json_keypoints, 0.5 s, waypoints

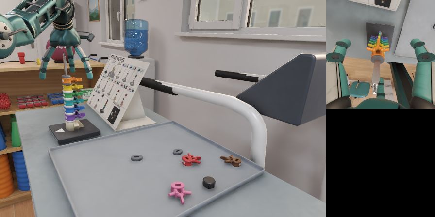R 452 384 1093, 1 0 -100, -38 -93 -1, 148, tips 0 -84 152, 73 42 152, -73 42 153. Base. Camera 272 -439 1231, 55 77 -31, 82 -57 4
{"arm": {"points": [451.2, 384.0, 1213.3, 483.7, 462.1, 1093.8, 420.3, 306.7, 1092.8], "thumb": [0.0, -84.3, 152.4], "index": [72.9, 42.1, 152.5], "middle": [-72.8, 42.0, 152.8]}, "base": [0.0, 0.0, 0.000]}

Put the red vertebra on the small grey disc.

{"arm": {"points": [491.2, 330.7, 1238.5, 523.6, 408.8, 1118.9, 460.2, 253.4, 1118.1], "thumb": [0.0, -84.3, 152.7], "index": [72.8, 42.0, 152.6], "middle": [-73.1, 42.2, 152.6]}}
